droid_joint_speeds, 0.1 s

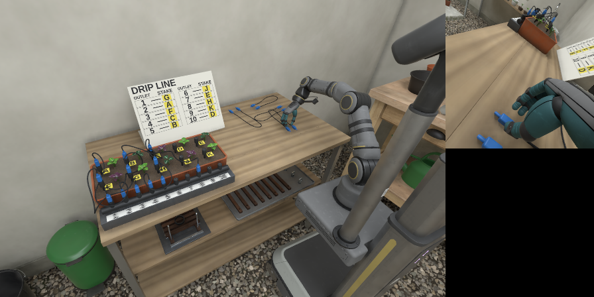R joints 23 44 18 64 23 87 -96, 517 -3 867, -17 0 -98, 5 100 0, 21, tips 13 22 104, 18 55 105, 3 56 105. Torso joints 416. Base. Camera -296 741 1544, 71 -32 -63, -41 -91 0

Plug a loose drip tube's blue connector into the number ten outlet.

[-0.02, 0.02, 0.01, 0.02, -0.03, 0.00, -0.06, 0.74, 0.000, 0.000, 0.000, 0.000, 0.000, 0.000, 0.000, 0.000, 0.000, 0.000, 0.000, 0.000, 0.00]
